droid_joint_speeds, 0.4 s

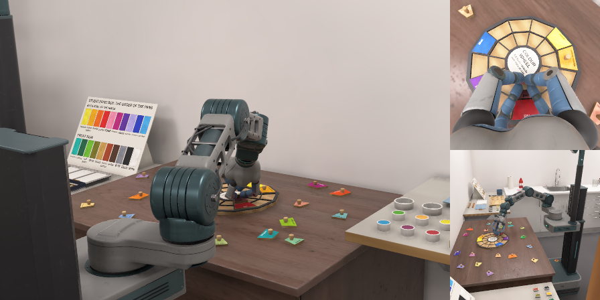R joints 74 -94 59 60 -23 24 118, 672 176 899, 38 52 -76, 25 -85 -46, 14, tips 0 -15 154, 10 0 152, 0 18 155, -19 0 155. Torso joints 590. Base. Camera -790 -1042 1508, 73 63 -25, 64 -76 -5

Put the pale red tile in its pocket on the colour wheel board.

[-0.01, 0.01, 0.04, 0.00, 0.01, -0.03, -0.01, 0.92, 0.000, -0.012, 0.005, 0.020, 0.000, 0.009, 0.000, 0.016, 0.008, -0.019, 0.000, 0.009, 0.000, 0.000, 0.000, 0.000]
